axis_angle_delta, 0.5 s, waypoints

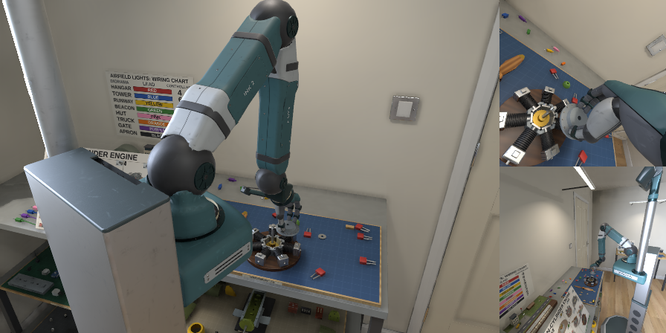R 453 48 140, 1 -3 -100, 99 12 0, 36, tips 15 22 124, 24 73 125, 6 73 125. Base. Camera -278 -458 794, 66 59 -47, 66 -75 -1

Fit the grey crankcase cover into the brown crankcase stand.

position: -0.9 4.6 0.3; rotation: 0.00 0.00 1.00 6.3; gripper: 2.2; thumb: 0.0 0.9 -0.1; index: -0.1 -0.5 -0.1; middle: 0.0 -0.7 -0.2
base: 0.0 0.0 0.0
